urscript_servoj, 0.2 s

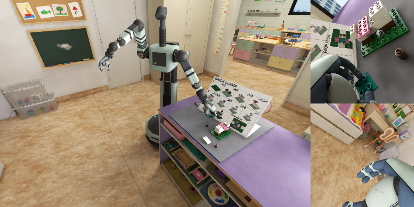R joints 157 -14 -9 103 19 -35 46, 523 -302 332, 0 0 -100, 50 -87 0, 47, tips 13 9 104, 20 69 105, 5 69 105, -8 34 55. L joints 111 12 -39 101 1 4 65, 387 562 45, 0 -1 -100, -7 -100 1, 17, tips 14 -19 91, 14 -58 91, 6 -38 53, -8 -36 47. Torso joints 748. Base. Camera 1346 641 752, -73 -42 -55, -48 88 -3
servoj([2.7460, -0.2359, -0.1623, 1.7907, 0.3305, -0.6072, 0.7969]) # right
rq_move(107) # right
set_thumb([0.013, 0.009, 0.104]) # right
set_index([0.020, 0.069, 0.105]) # right
set_middle([0.005, 0.069, 0.105]) # right
set_ring([-0.008, 0.034, 0.055]) # right
servoj([1.9411, 0.2154, -0.6744, 1.7619, 0.0133, 0.0738, 1.1311]) # left
rq_move(202) # left
set_thumb([0.014, -0.019, 0.091]) # left
set_index([0.014, -0.058, 0.091]) # left
set_middle([0.006, -0.038, 0.053]) # left
set_ring([-0.008, -0.036, 0.047]) # left
set_torso([0.748])
set_base([0.000, 0.000, 0.0000])

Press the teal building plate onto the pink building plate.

servoj([2.7440, -0.2363, -0.1614, 1.7912, 0.3309, -0.6054, 0.7986]) # right
rq_move(105) # right
servoj([1.9681, 0.2849, -0.7456, 1.6507, -0.1066, 0.0320, 0.9655]) # left
rq_move(250) # left
set_thumb([0.015, -0.024, 0.089]) # left
set_index([0.015, -0.052, 0.089]) # left
set_ring([-0.008, -0.036, 0.046]) # left
set_torso([0.749])
